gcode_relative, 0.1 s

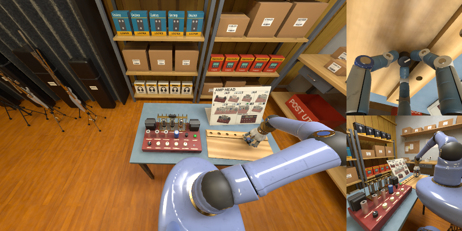R 377 -396 26, 0 0 -100, 100 -8 0, 24, tips 0 -19 147, 18 10 147, -17 10 147. Base. Head 0 52. Camera 15 151 795, 61 0 -79, 0 -100 0

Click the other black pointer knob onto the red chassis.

G91 G1 X0.0 Y0.0 Z0.0 A0.0 B0.0 C0.0 S6.0
M100 (thumb) 0.0 1.8 0.0
M100 (index) -1.3 -1.2 0.0
M100 (middle) 1.7 -0.7 0.1
